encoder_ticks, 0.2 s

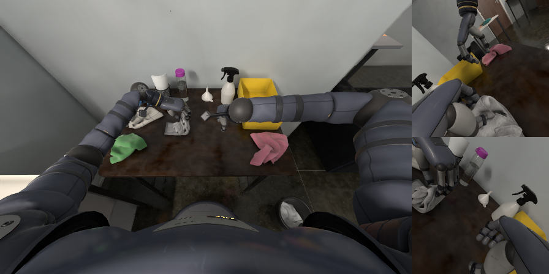R joints 83 36 -100 118 40 -73 83, 500 -70 813, 0 0 -100, 99 17 0, 40, tips 15 19 124, 21 74 125, 4 75 125, -13 75 122, -28 77 109. L joints 44 30 -40 74 96 -76 -70, 562 112 773, 0 -28 -96, 0 96 -28, 6, tips 16 -41 122, 20 -62 125, 4 -63 125, -13 -60 122, -28 -62 109. Torso joints 604. Base. Head 0 57. Camera 120 0 1301, 54 0 -84, 0 -100 0
2989,2457,909,3391,2507,1221,2991,40,15,19,124,21,74,125,4,75,125,-13,75,122,-28,77,109,2554,2384,1597,2886,3136,1186,1255,6,16,-41,122,20,-62,125,4,-63,125,-13,-60,122,-28,-62,109,604,0,0,2048,2049,2701

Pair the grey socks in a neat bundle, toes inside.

2989,2457,908,3391,2507,1221,2991,40,15,19,124,21,74,125,4,75,125,-13,75,122,-27,77,109,2543,2390,1630,2839,3193,1153,1178,0,16,-46,120,20,-56,123,4,-62,124,-13,-60,122,-28,-62,109,604,0,0,2048,2049,2701
